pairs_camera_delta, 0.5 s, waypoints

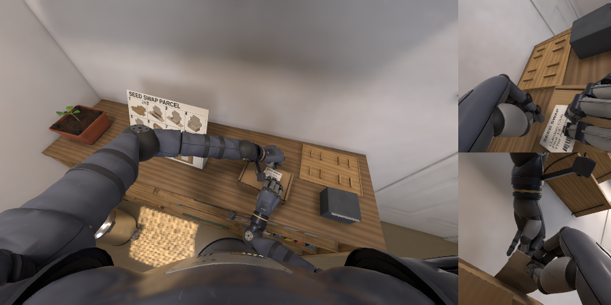R 169 118 675, 42 -55 72, 13 -75 -65, 0, tips 17 49 120, 21 56 125, 3 53 124, -12 51 122, -28 53 110. L 197 62 701, 22 49 84, -93 35 4, 0, tips 13 -57 118, 21 -43 122, 4 -52 126, -13 -51 121, -28 -53 109. Base. Head 0 56. Camera 1548, 0 -56 -83

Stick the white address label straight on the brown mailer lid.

R: position x=-2 y=+6 z=+3 rotation rx=-5.9 ry=-2.4 rz=+1.6 grip=+1 thumb thumb_x=+0 thumb_y=+22 thumb_z=-13 index index_x=-2 index_y=-25 index_z=-14 middle middle_x=+2 middle_y=-9 middle_z=-5 ring ring_x=+0 ring_y=+0 ring_z=+0 little little_x=+0 little_y=+0 little_z=+0 | L: position x=-1 y=+5 z=+4 thumb thumb_x=+7 thumb_y=-22 thumb_z=-16 index index_x=-1 index_y=+14 index_z=-8 middle middle_x=+1 middle_y=+13 middle_z=-7 ring ring_x=+0 ring_y=+0 ring_z=+0 little little_x=+0 little_y=+0 little_z=+0 | base forward=+0 left=+0 turn_left=+0.0
